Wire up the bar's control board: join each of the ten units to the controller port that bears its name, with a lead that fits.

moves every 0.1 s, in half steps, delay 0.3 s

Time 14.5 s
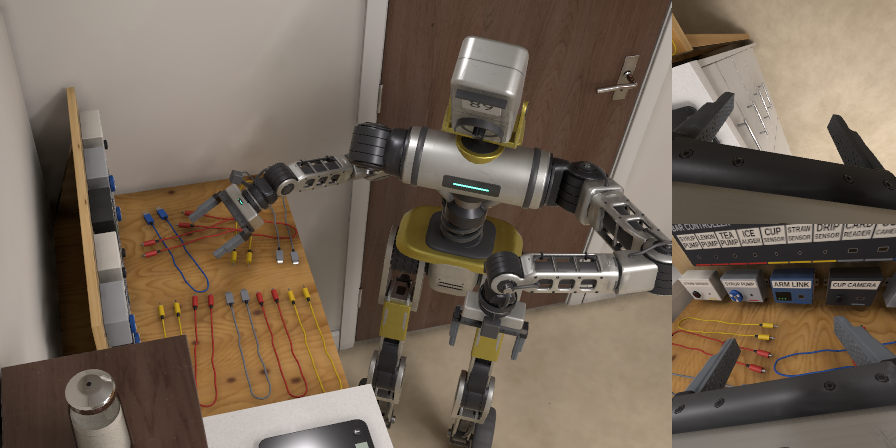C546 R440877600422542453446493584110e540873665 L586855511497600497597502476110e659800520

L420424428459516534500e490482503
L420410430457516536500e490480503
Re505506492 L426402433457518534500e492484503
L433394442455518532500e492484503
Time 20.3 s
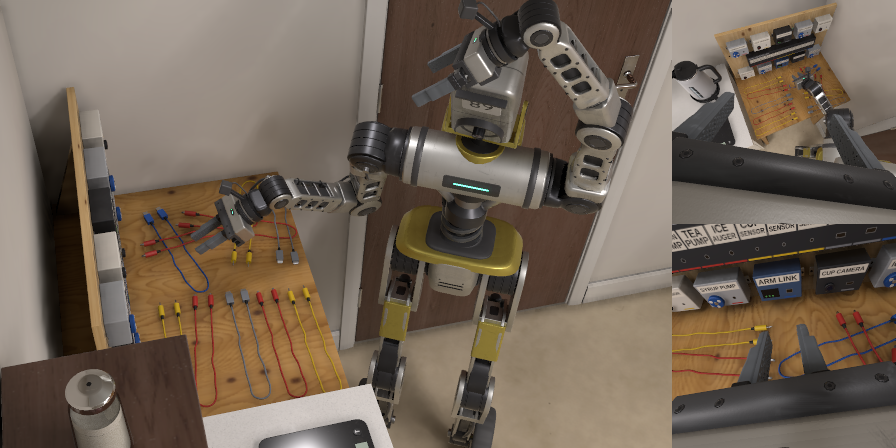C546 R434880593420557481474495596024e523890635 L546730554427567514529512595110e628751560

R482516460497558490500
R487514463497558494500
R493514465496558496500
R495518469496558498500
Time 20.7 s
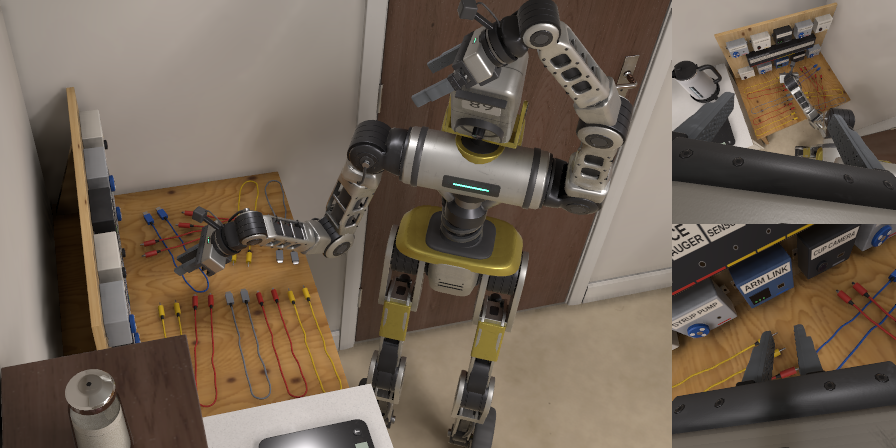C546 R428885583426567510510497599024e513890615 L546730554427567513529512595110e629750560

R492520473496558500500
R488526475498558500500e482458412
R484536476498558500500
R482548482496548500500
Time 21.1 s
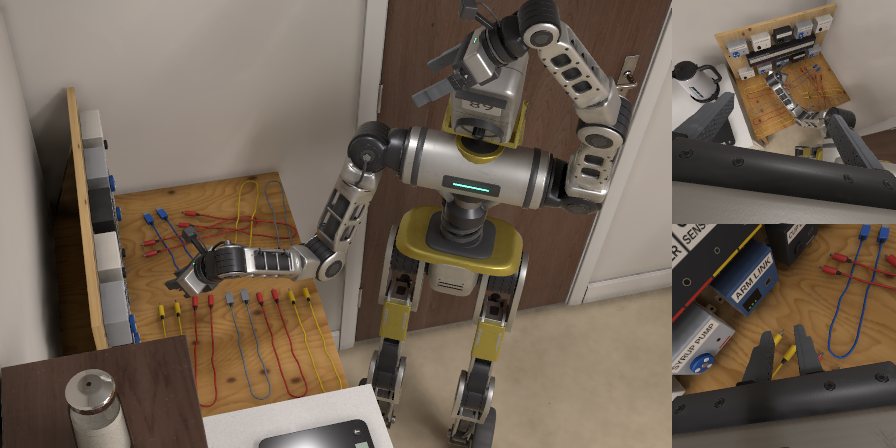C546 R425888575441570541556499583024e507884590 L546730554427567514529512595110e629750560

R476550494496538500500
R478544498498526500500
R484530499498516500500
R494516499498508500500
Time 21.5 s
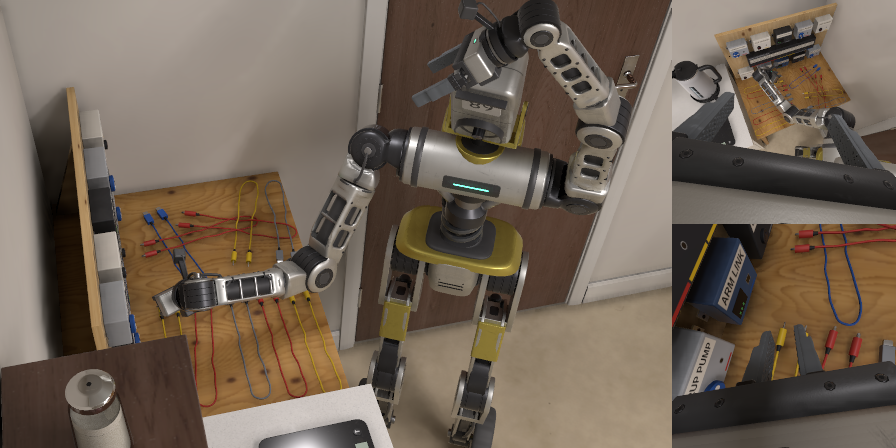C546 R422897570461571559583500556024e500874577 L546730554427567514529512595110e628751560

hold
hold
hold
R493510507500496500500
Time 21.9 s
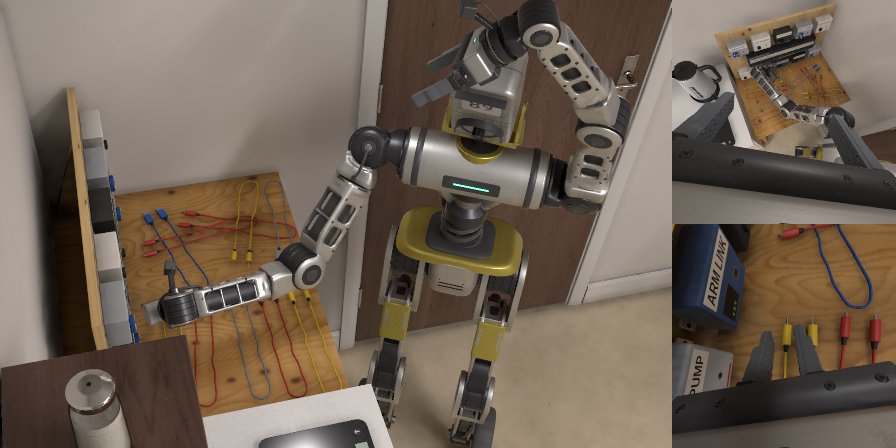C546 R419902570468572562589500546024e497871575 L546730554427567514529512595110e628751560

R489518513
R489528515502496500500
R493534509
R498530504500500500500
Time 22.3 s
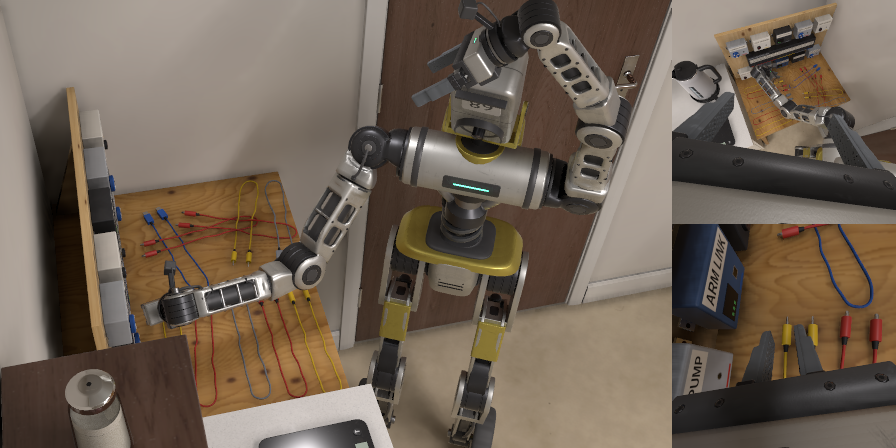C546 R419903571467572562588500547024e497871576 L546730554427567514529512595110e628751560

R500520502
hold
hold
hold
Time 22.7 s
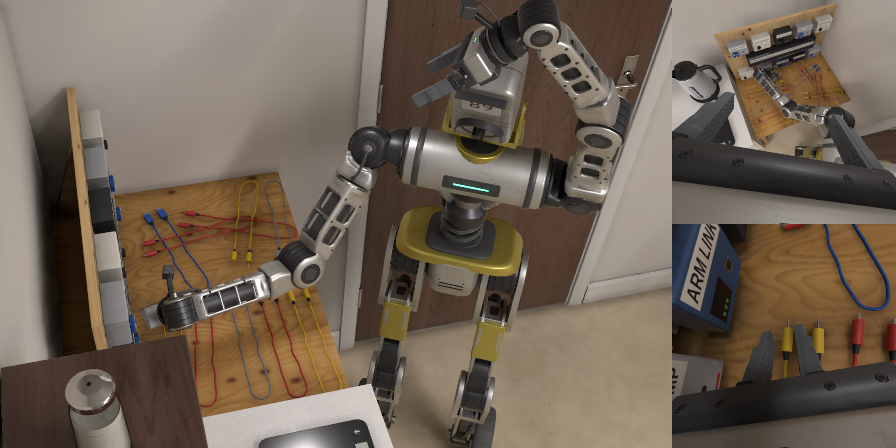C546 R417909573466571562588500548024e496872578 L546730554427567514529512595110e628751560

R500500500500500500476
hold
hold
hold
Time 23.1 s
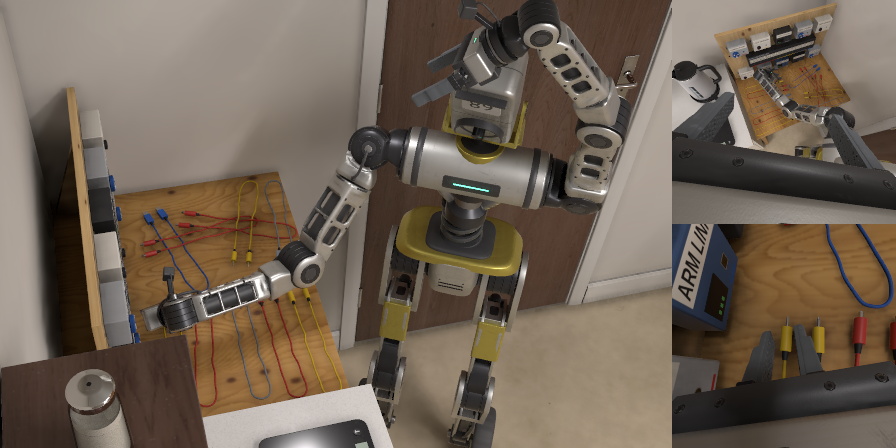C546 R417910573467571562588500548024e496872578 L546730554427567514529512595110e628751560

R500498500
R506486501500496500500
R514470501500492500500
R524448502502488500500
R532432497502482502500
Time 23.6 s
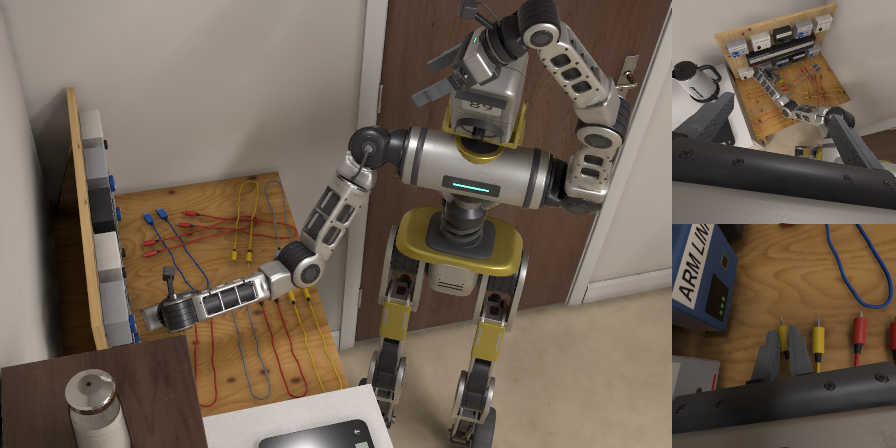C546 R417909573466571561587500549012e497873578 L546730554427567514529512595110e628751560

R539440469502466502500
R544458440504450500500
R542480417504440500500
R537498407502438502500
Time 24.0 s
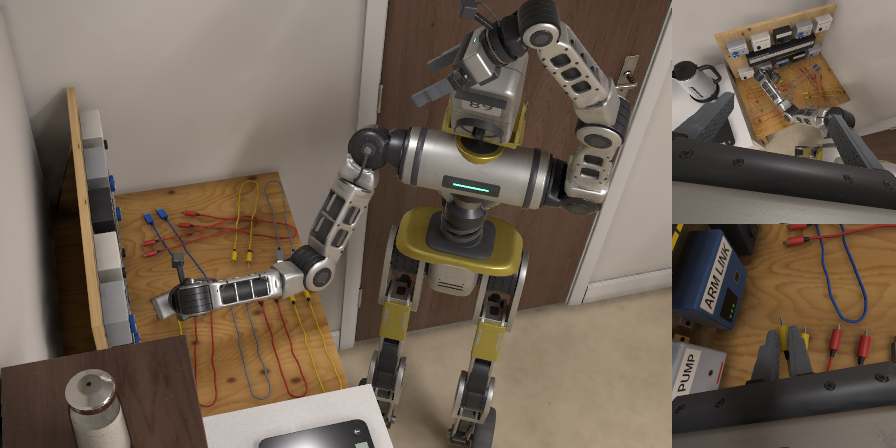C546 R424897571456571555578501562012e505878580 L546730554427567514529512595110e628751560

R533504407500438502500
R530504410500438500500
R530502414500438498500
R524502418500440498500
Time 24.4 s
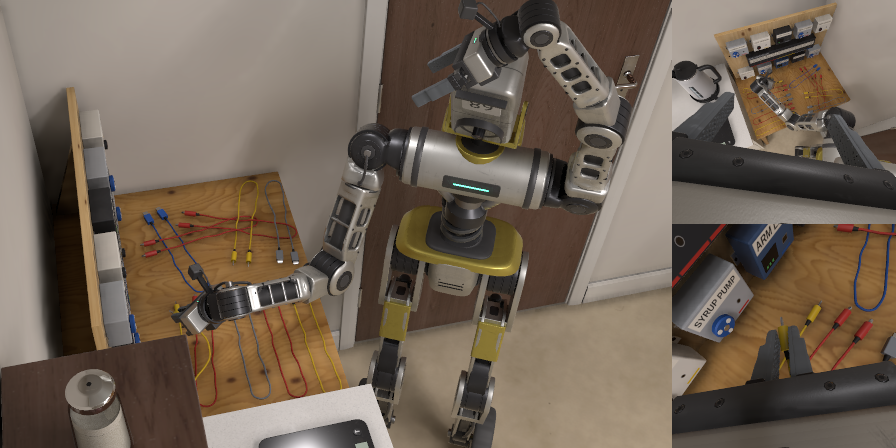C546 R432894552435569532544500590012e515883582 L546730554427567514529512595110e628751560

R505506420498440498500
R483512426498442496500e470500517
R459520446500454496500
R445524467500470498500
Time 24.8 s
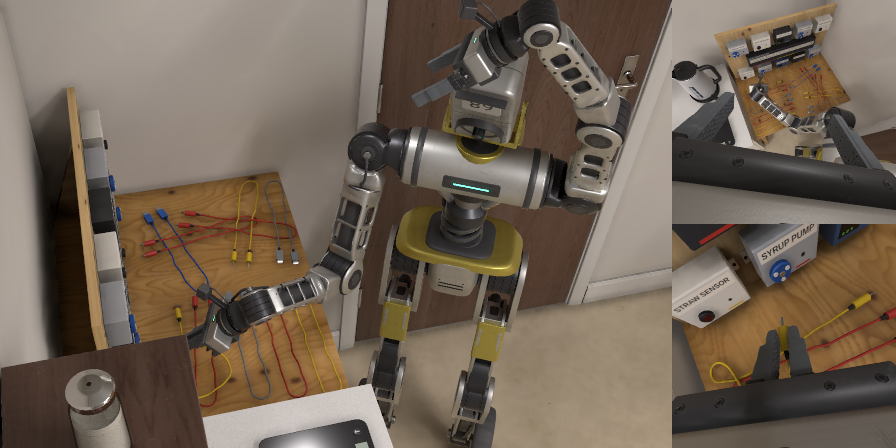C546 R437895534429570500500499600012e518885585 L546730554427567514529512595110e628751560

R449518481498482500500
R465510491498490500500
R482504498
R494502501
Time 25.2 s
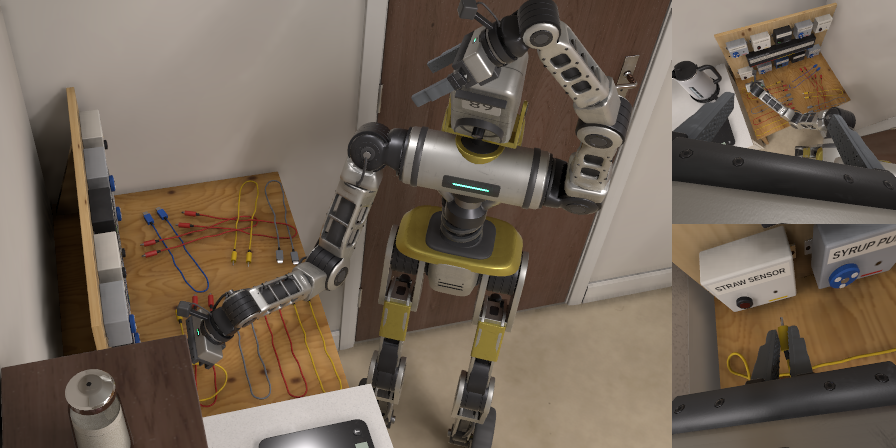C546 R427899526432571483475499597012e509884587 L546730554427567514529512595110e628751560

R498500502500500500500
hold
R496500500
R486500497
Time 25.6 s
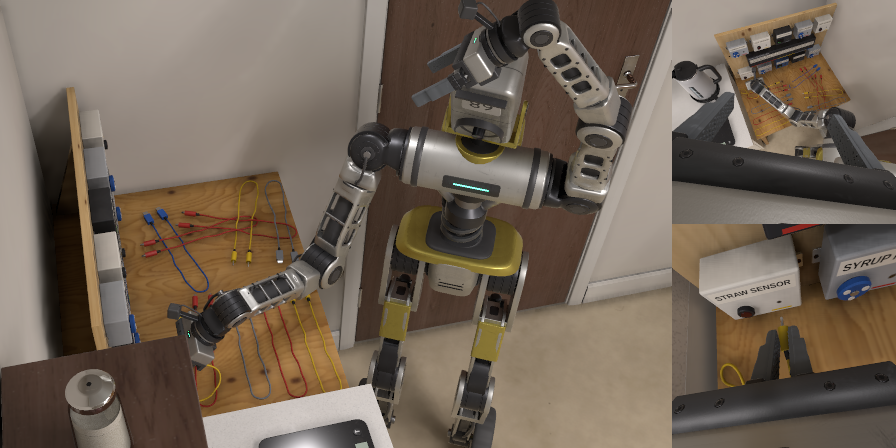C546 R425900525432571481473500596012e508883587 L546730554427567514529512595110e628751560

R474500494
R474500494
R480498494
R478498494
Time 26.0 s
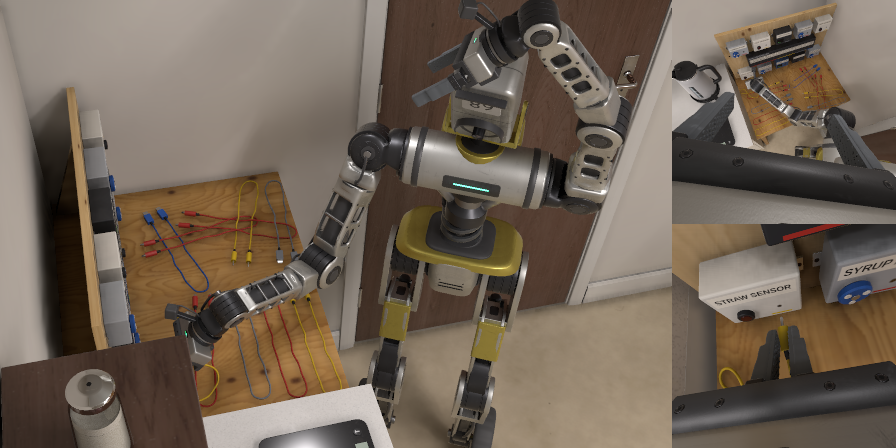C546 R423900525432571481473500596012e507883587 L546730554427567514529512595110e628751560

R474500494
R472500493
R472500493
R472500493
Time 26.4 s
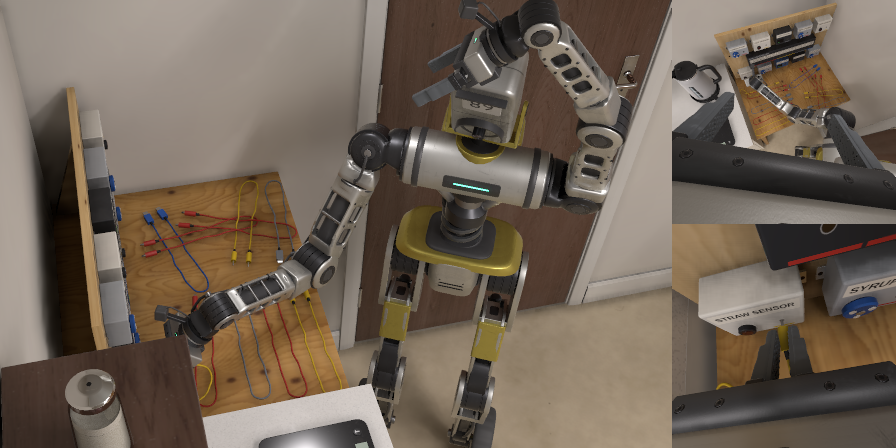C546 R418900524433572481473500596012e503880584 L546730554427566514529512595110e628751560

hold
R494498499
R502498502
R504500502
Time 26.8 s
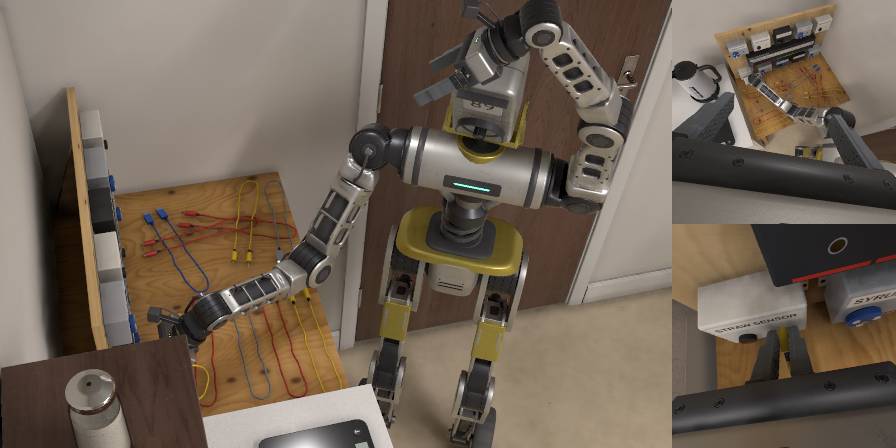C546 R417900523434573482473500596012e501878583 L546730555426566514529512595110e629751560

hold
hold
hold
R504500502502502498512
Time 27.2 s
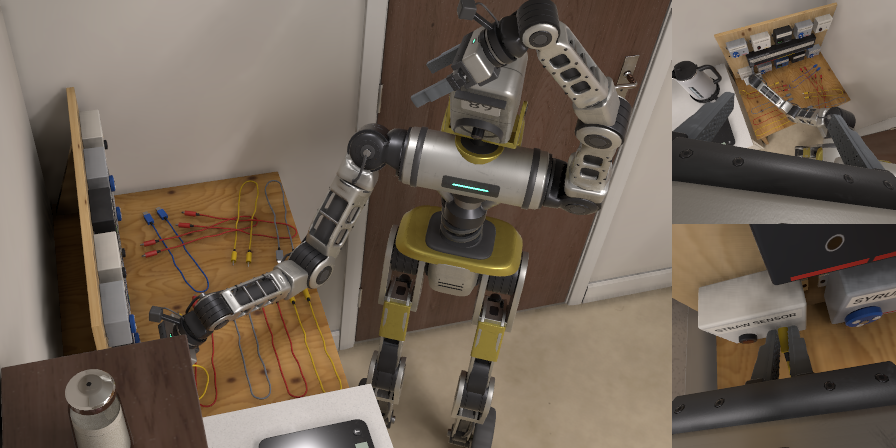C546 R417900523433571481473500596012e502879584 L545730554427567514529512595110e628751560

hold
R502498500500500500500
hold
R502498500
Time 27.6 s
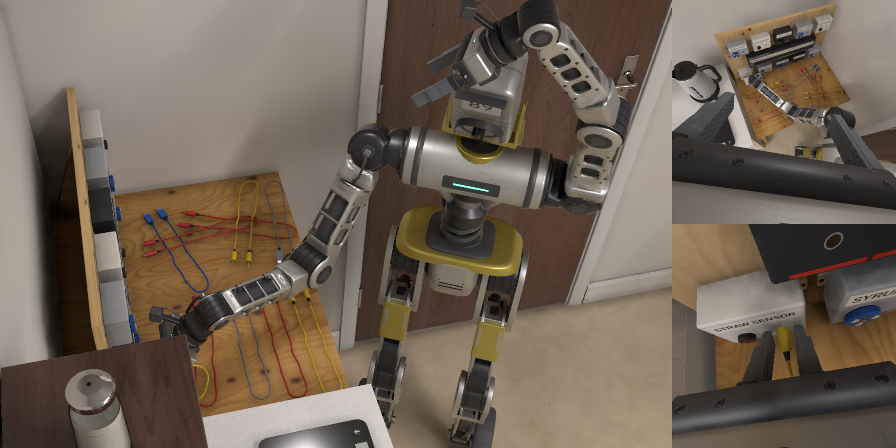C546 R417900523433572482473500596024e502879584 L546730554427567514529512595110e628751560

R512488503500502500500
R526476506500506500500
R543462512500508498500
R559450517502512498500
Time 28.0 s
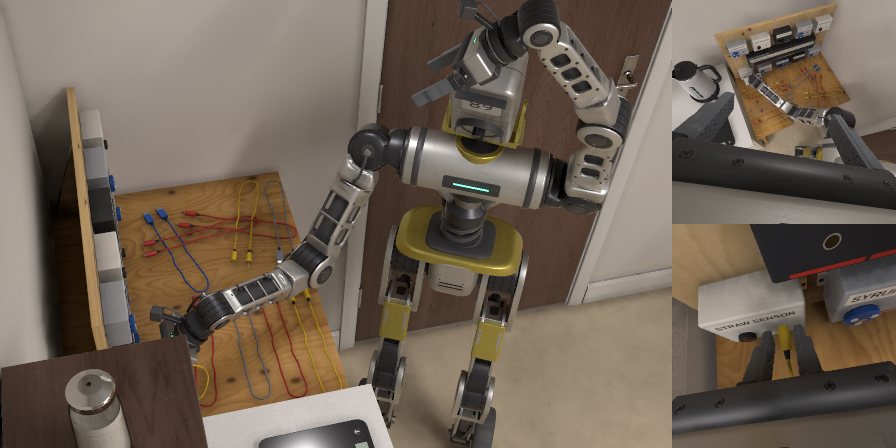C546 R417899523433572482473500596024e502879584 L546730554427567514529512595110e628751560

R568438530502522498500
R569436540500534496500
R548458551501548494500
R521486560501560492500
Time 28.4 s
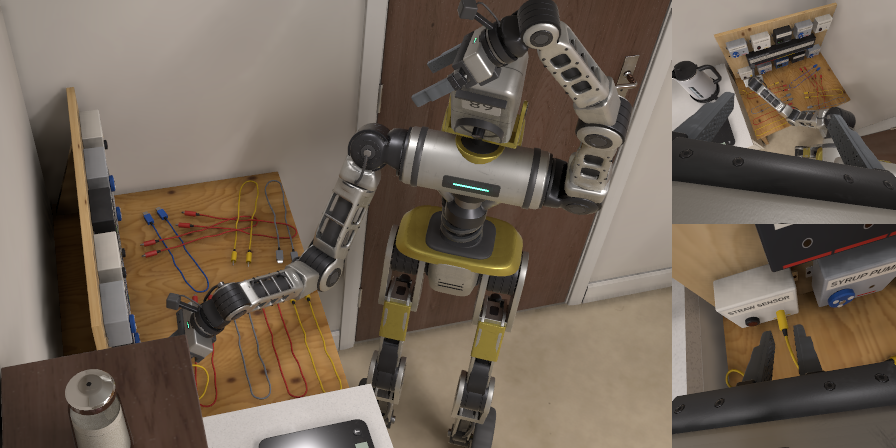C546 R427890527432572487481499598024e507881583 L546730554427567514529512595110e628751560

R500506562501564492500
R490514561499564494500
R486516561498564498500
R484516561500564498500e501472462
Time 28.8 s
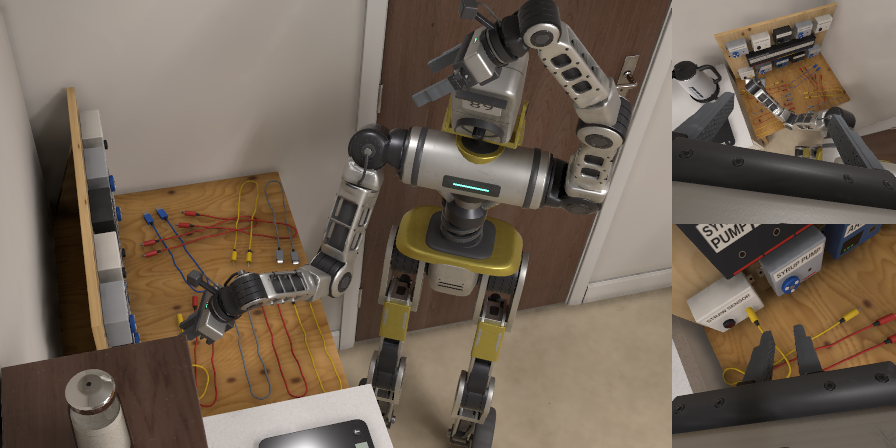C546 R436883538435575511517500599024e512880578 L546730554427567514529512595110e628751560

R485518559500564498500e504466452
R489520555500562500500e498462456
R489524555502562500500e481466470
R489532549502562500500e472464475
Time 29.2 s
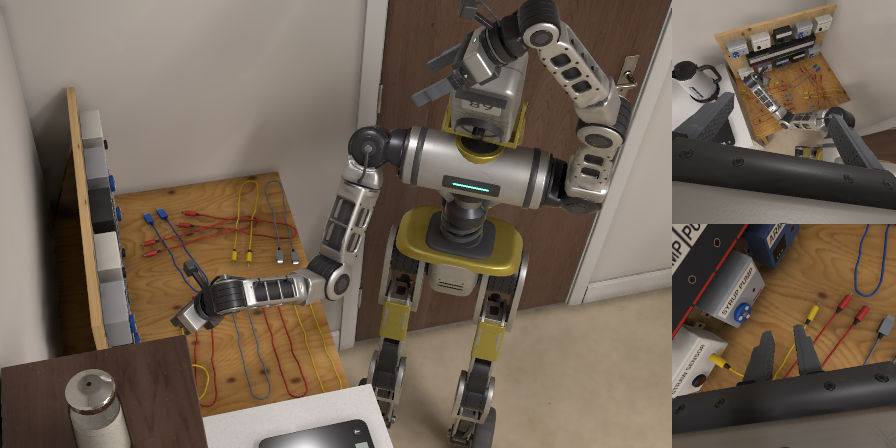C546 R432887551449577539560500580024e511876572 L546730554427567514529512595110e629751560

R491546537500554502500e469472485
R496554524500542502500
R499546514500528500500
R499532506500516500500
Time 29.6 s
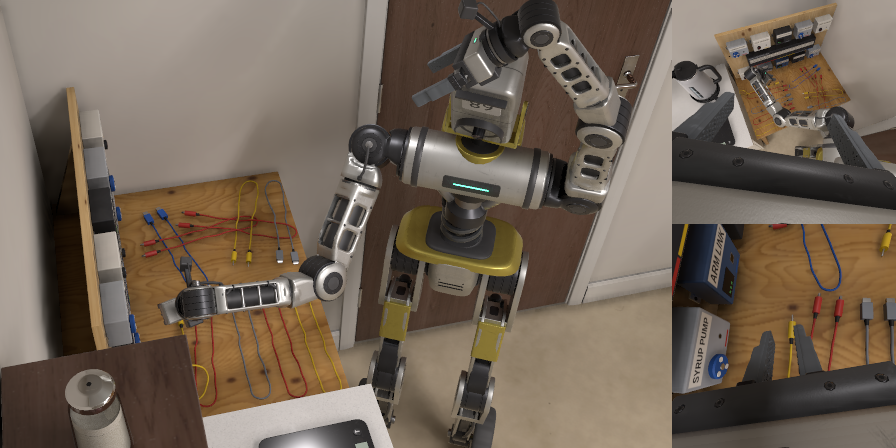C546 R430895563474576559591500541024e507867564 L546730554427567514529512595110e628751560

R500516502
R500506500500502500500
hold
hold
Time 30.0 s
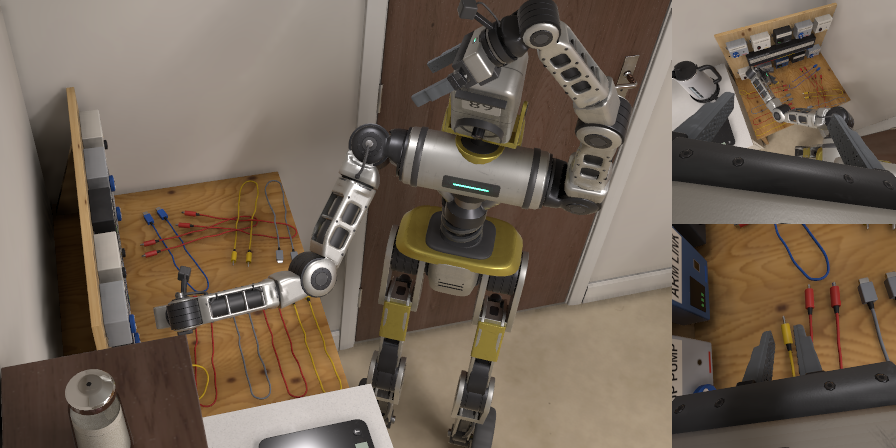C546 R430902565482576562596499528024e503865565 L546730554427567514529512595110e628751560

R497510508
R495520514498498502500
R495530514
R497532510
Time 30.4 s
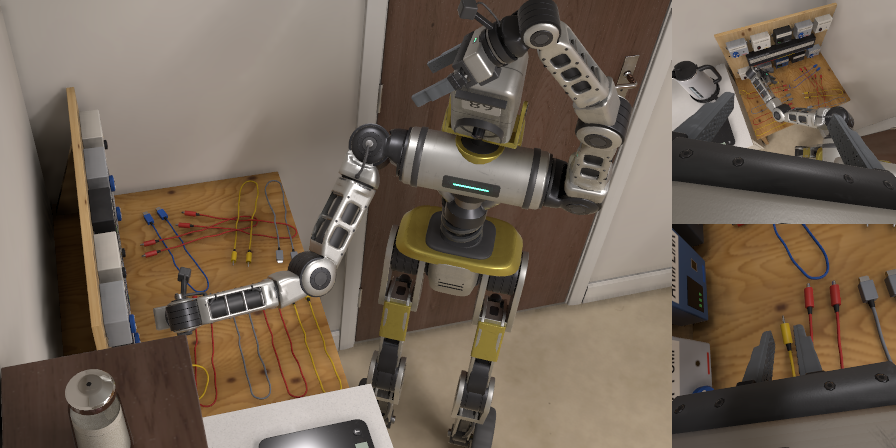C546 R430903565483576562596500527024e502865565 L546730554427567514529512595110e628751560

R500526504
R500518502
R500510500
hold
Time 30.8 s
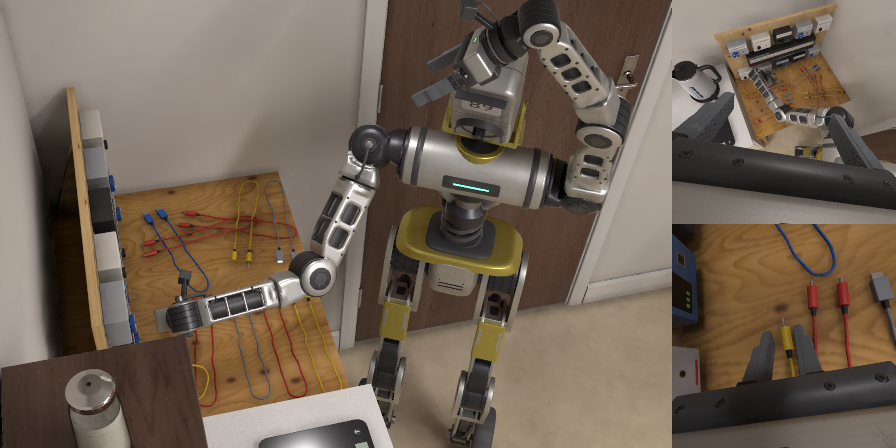C546 R429908567482577562596500528024e503867567 L546730554427567514529512595110e628751560

hold
hold
R500500500500500500476
hold
hold
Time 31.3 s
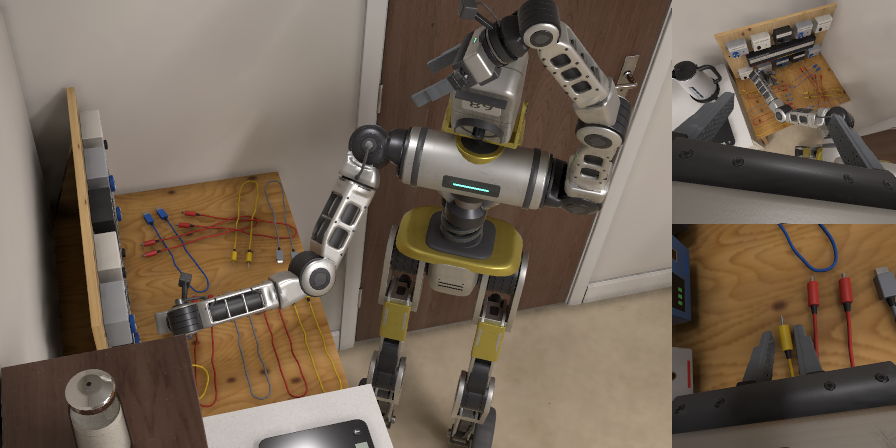C546 R429910567482577562596501528024e503868568 L546730554427567514529512595110e628751560

hold
R500492500500498500500
R500476500500492500500
R500454500500484500500
R498434502502476500500
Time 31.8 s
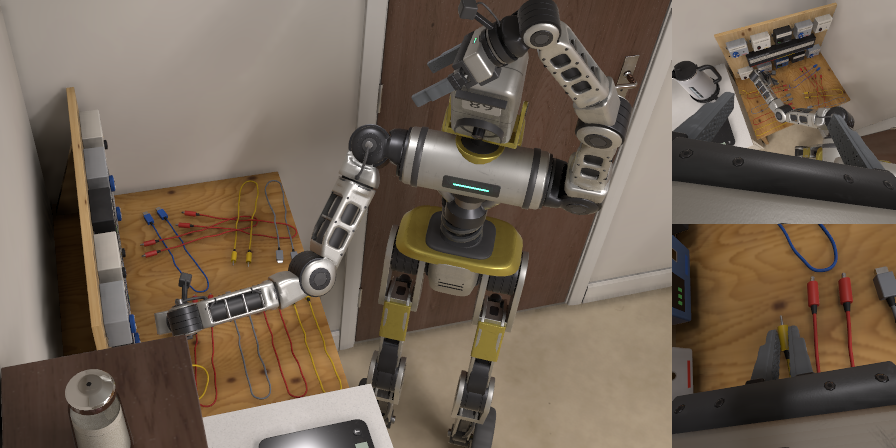C546 R429910567482577562596501528012e503868568 L546730554427567514529512595110e628751560

R497426510504466500500
R494428524504454502500
R493440532504444502500
R493454537506440503500
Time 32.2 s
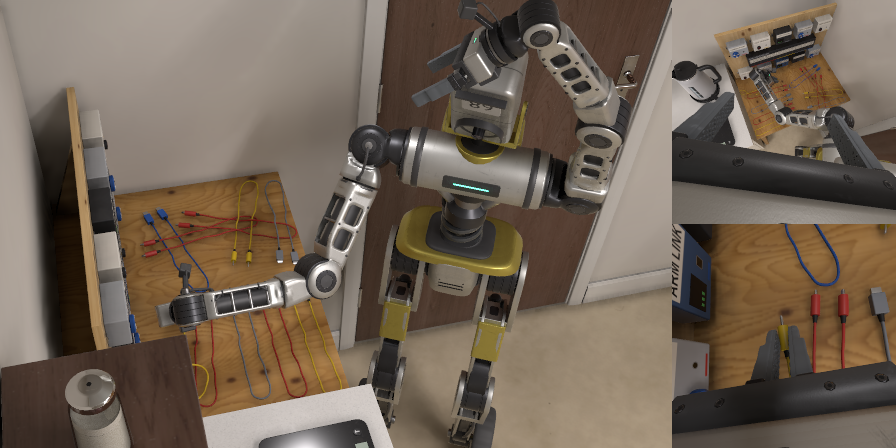C546 R429901567475577559592501539012e506869567 L546730554427567514529512595110e628751560

R492462539506440503500
R492464541502442502500
R492462543502442502500
R490460545502440500500
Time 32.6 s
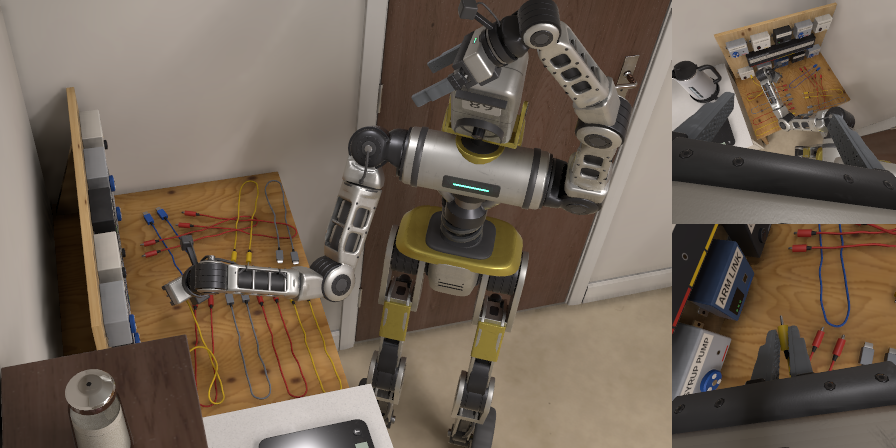C546 R427887574450574545567500574012e516879575 L546730554427567514529512595110e628751560

R488456547500440498500
R488454547498440496500
R476460542500442496500
R455472530502442496500
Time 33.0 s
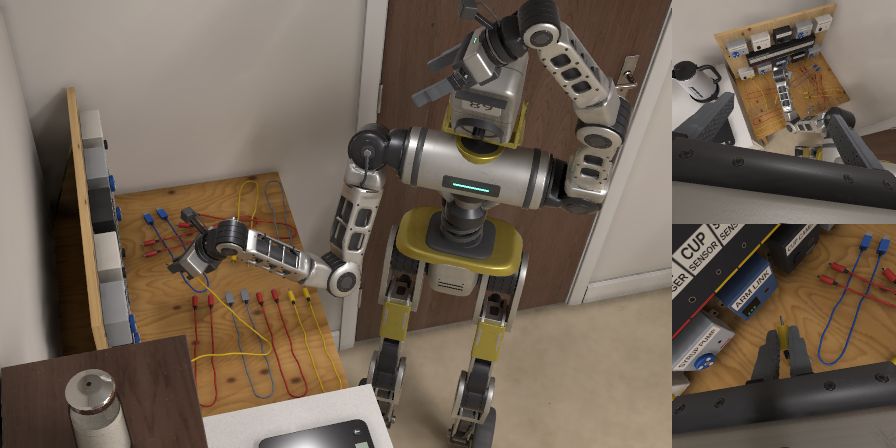C546 R425879584435573519529500596012e515884585 L546730554427567514529512595110e628751560

R441492513500452496500
R436512496500468496500
R445520487500482498500
R461516486500490500500
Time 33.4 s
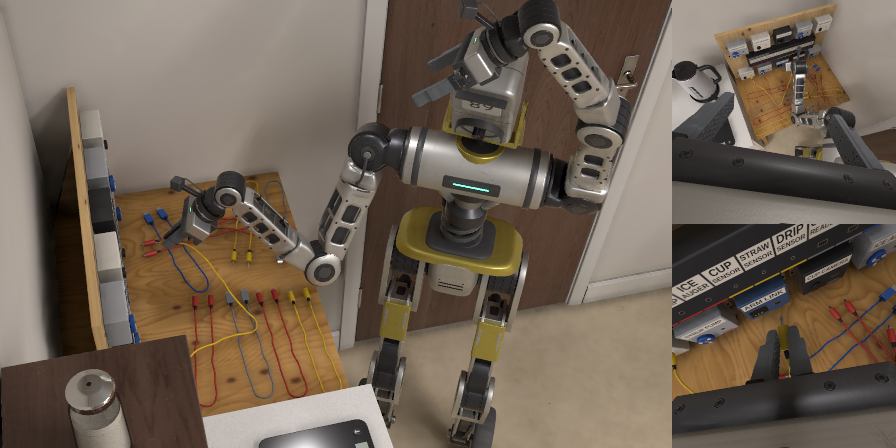C546 R420872591434575494491500600012e505884591 L546730554427566514529512595110e628751560

R477510492500494500500
hold
hold
hold
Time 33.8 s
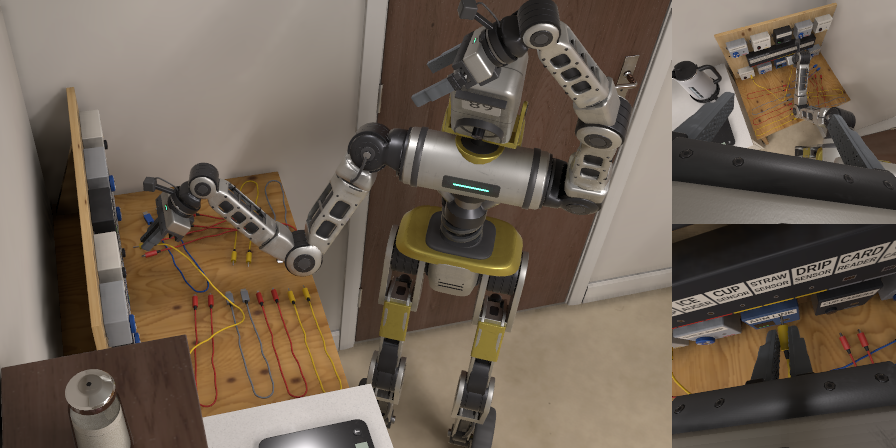C546 R409875590438576483474500597012e496881594 L546730554427567514529512595110e628751560

R488500495
R477502492
R474500494
R480500494
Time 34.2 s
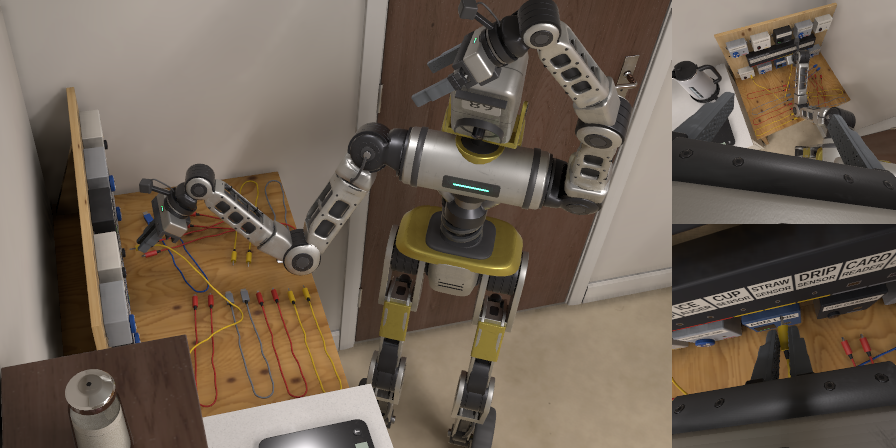C546 R407875589438577483473500596012e495880594 L546730554427567514529512595110e628751560

R480500494
R476500494
R472500493
R472500493
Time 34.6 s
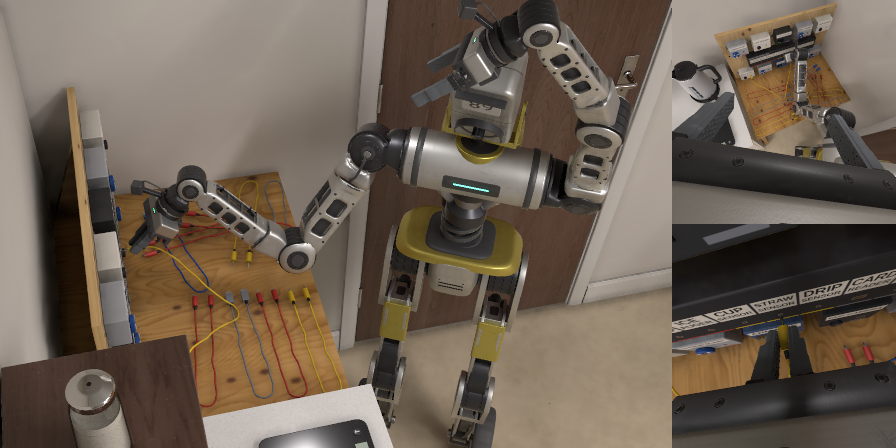C546 R402875588438577483473500596012e492878594 L546730554427567514529512595110e628751560

R474500494
R484500497
R494500497
R502500500
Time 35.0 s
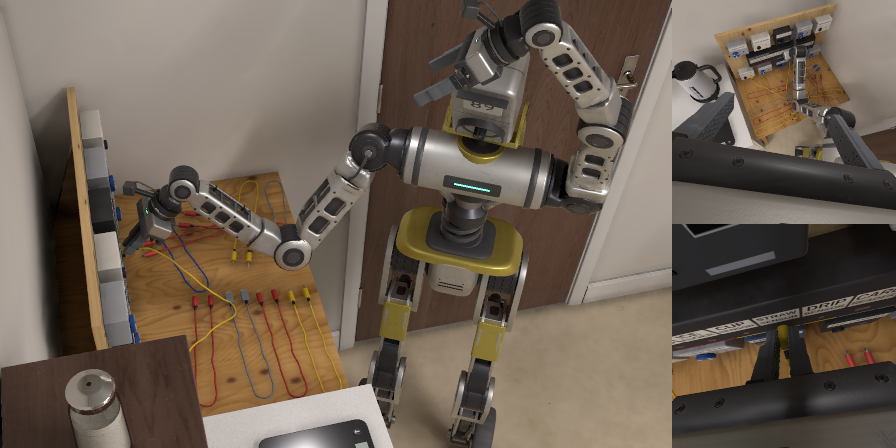C546 R399875587439578483473500596012e490876594 L546730554426566514529512595110e628751560

R504500500
R504500500
hold
hold
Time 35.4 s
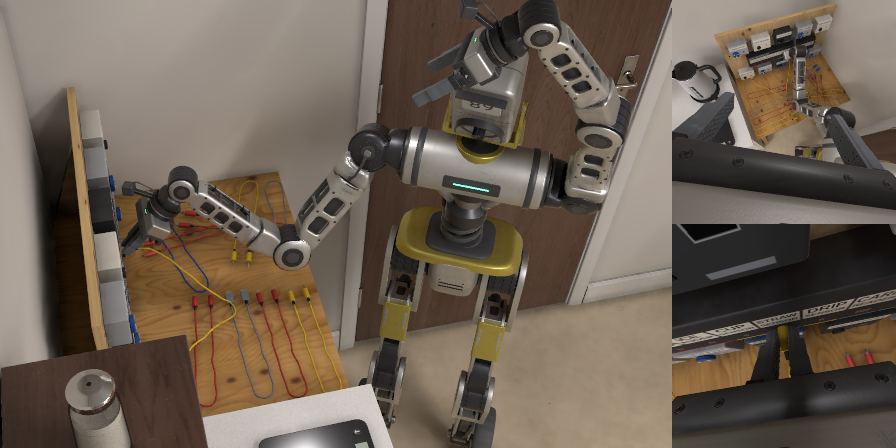C546 R399875587438577483473500596012e491877594 L545730554427567514529512595110e628751560

R504500500500500500512
hold
hold
hold
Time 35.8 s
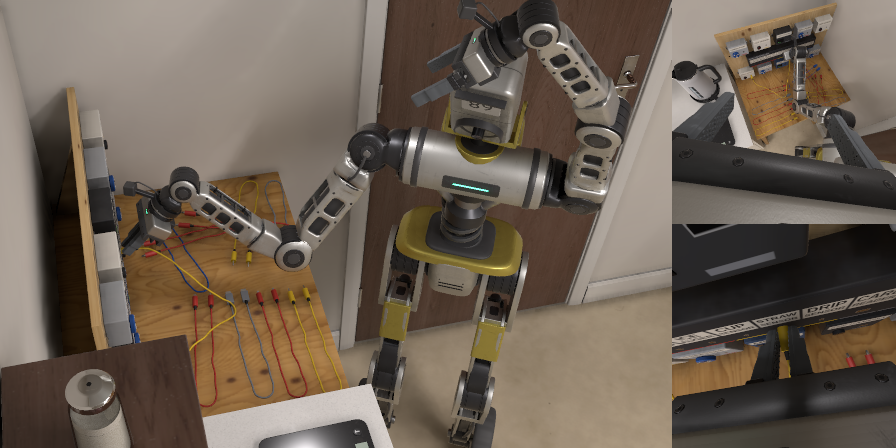C546 R399875587438576483474500596012e491877594 L546730554427567514529512595110e628751560

R502498500
R510488503500502500500
R524476506500504500500
R539462512500510500500
R555450515500514500500
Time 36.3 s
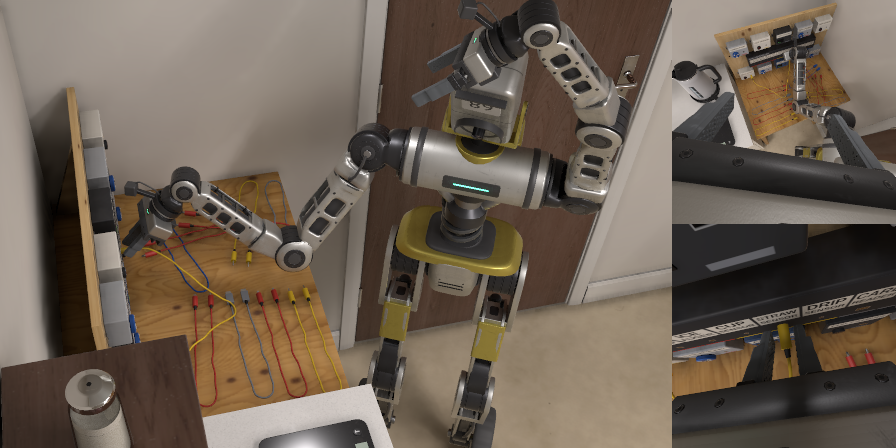C546 R400875587438576483474500596024e491877594 L546730554427567514529512595110e628751560

R571440513500522500500
R582440507500530500500
R581462493500544502500e534504461
R574490477500554502500e565502430
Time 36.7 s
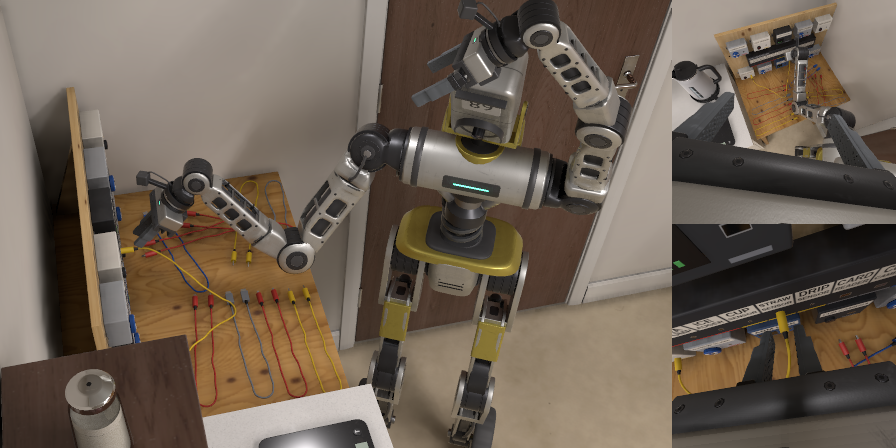C546 R410866590436576488482500598024e493878592 L546730554427567514529512595110e628751560

R564516464500560502500e591494410
R554530459502562502500e603484407
R544542456502562502500e593482426
R536548455502560504500
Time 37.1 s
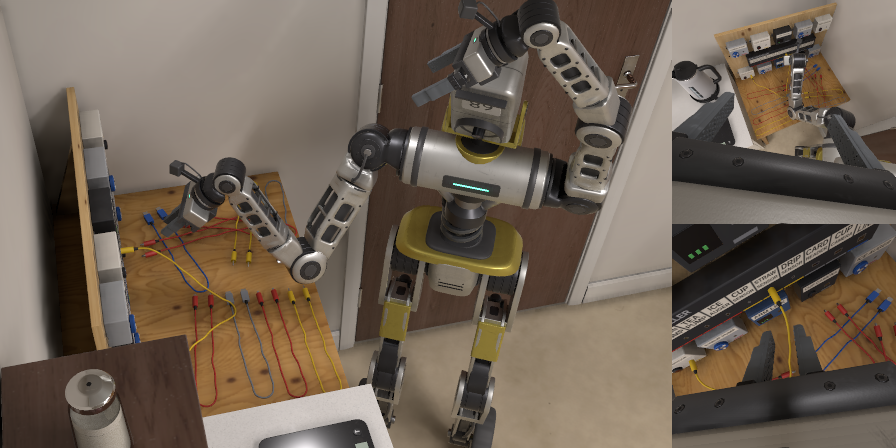C546 R424859588434575506510500600024e500878584 L546730554427567514529512595110e628751560

R528556456504560504500
R522564458504560502500
R514572461502560502500
R507578467502562502500e486472473
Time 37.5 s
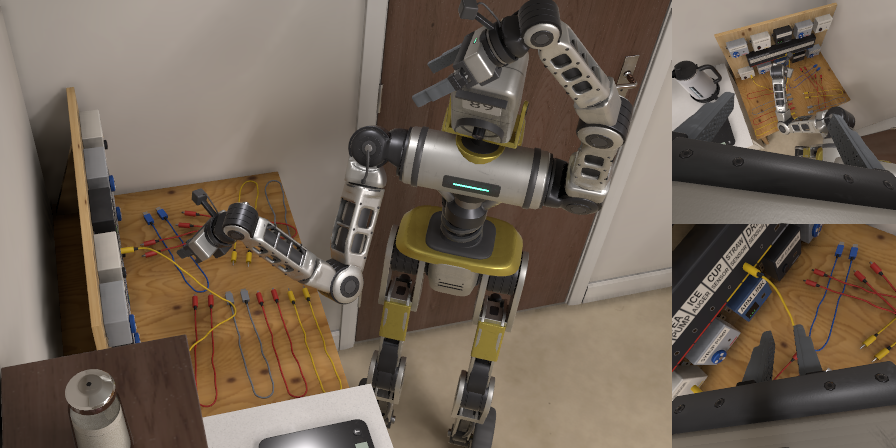C546 R435869578444573538557500582024e520875568 L546730554427567514529512595110e629751560

R502586480500560502500e474468472
R501590494500556502500e463474485
R497580516500544500500
R493564530498532500500
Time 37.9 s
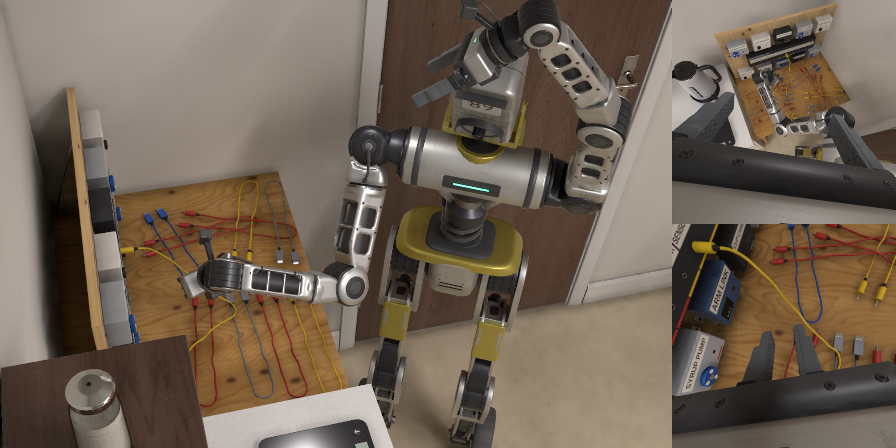C546 R437882571462572559584500554024e520871564 L546730554427567514529512595110e629751560

R495544530496520500500
R496528520498510500500
R497514510500504500500
hold
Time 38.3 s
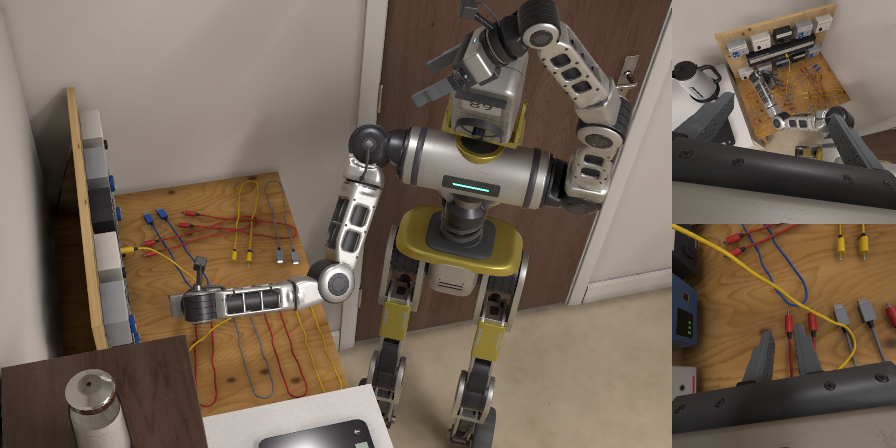C546 R437899573484571568597500523024e512868564 L546730554427567514529512595110e629751560

hold
hold
R501502514
R500508524498500502500
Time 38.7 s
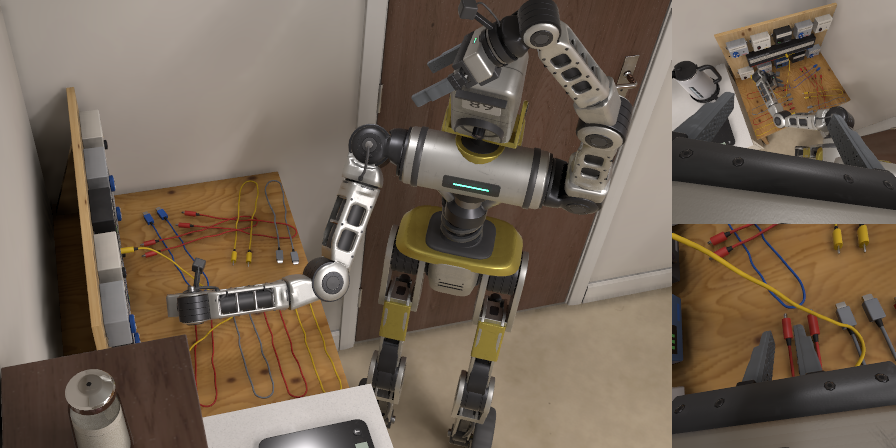C546 R436903576487572569598500518024e510869565 L546730554427567514529512595110e629751560

R498522524
R499534516
R499532508
R498520502
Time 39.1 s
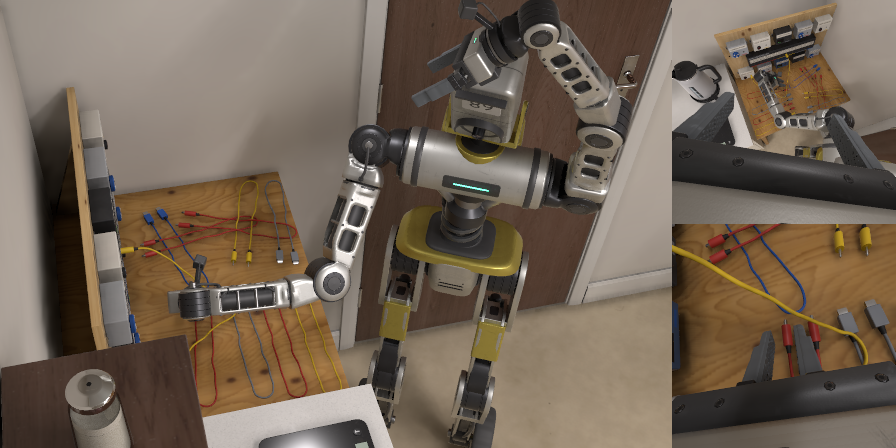C546 R436905580487572568598501518024e511871567 L546730554427567514529512595110e629751560

R500510500
hold
hold
hold
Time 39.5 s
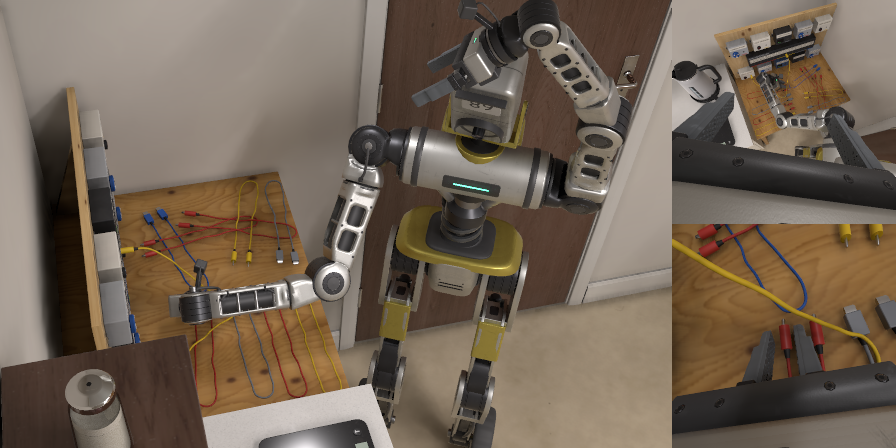C546 R436910581487572568598501518024e511872568 L546730554427567514529512595110e629751560

R500500500500500500476
hold
hold
hold
R501496492500498498500
